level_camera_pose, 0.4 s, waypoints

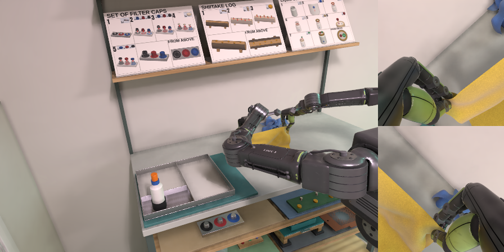R 463 571 1164, -4 98 17, -46 -17 87, 0, tips 13 31 123, 23 45 124, 6 45 125, -10 43 56, -22 42 51. L 256 571 1114, -5 98 18, 17 18 -97, 0, tips 16 -37 124, 24 -48 125, 6 -42 122, -10 -43 56, -22 -42 51. Base. Camera 699, -4 41 91, 100 9 0
R616643541496598517454483587000t500500500i500500500m500500500r500500500l500500500 L564643528495598518517518403000t500500500i500500500m500500500r500500500l500500500 B500500500

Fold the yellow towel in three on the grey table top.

R616644541494598520454479586000t505530488i495486493m498486491 L564644528495599515518515403000t503468484i494517492m498510492l500500501
